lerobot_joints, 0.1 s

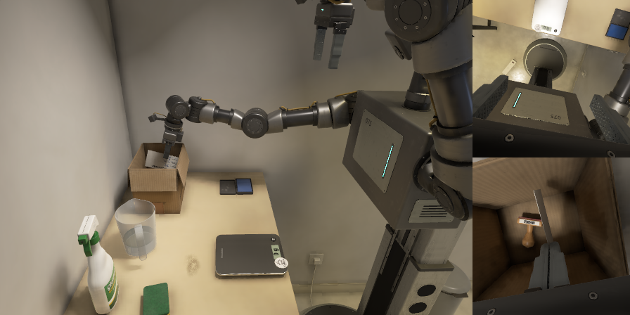R joints 72 8 7 34 -36 -91 26, 787 -327 1081, 27 1 -96, 0 -100 -1, 0. L joints 153 0 -114 74 79 115 -38, 316 -6 1513, 0 0 -100, 0 -100 0, 110. Torso joints 824. Camera 574 720 1623, -6 -88 -47, -100 5 3
{"right_j1.pos": 72.4, "right_j2.pos": 8.3, "right_j3.pos": 6.6, "right_j4.pos": 33.7, "right_j5.pos": -35.9, "right_j6.pos": -91.2, "right_j7.pos": 25.7, "right_grip.pos": 0, "left_j1.pos": 153.2, "left_j2.pos": 0.3, "left_j3.pos": -113.6, "left_j4.pos": 73.7, "left_j5.pos": 79.1, "left_j6.pos": 115.0, "left_j7.pos": -38.1, "left_grip.pos": 100, "t1.pos": 824.0}

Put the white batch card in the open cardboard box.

{"right_j1.pos": 71.8, "right_j2.pos": 8.7, "right_j3.pos": 4.4, "right_j4.pos": 30.2, "right_j5.pos": -33.3, "right_j6.pos": -87.4, "right_j7.pos": 24.0, "right_grip.pos": 4, "left_j1.pos": 153.2, "left_j2.pos": 0.3, "left_j3.pos": -113.6, "left_j4.pos": 73.7, "left_j5.pos": 79.0, "left_j6.pos": 115.0, "left_j7.pos": -38.2, "left_grip.pos": 100, "t1.pos": 824.0}
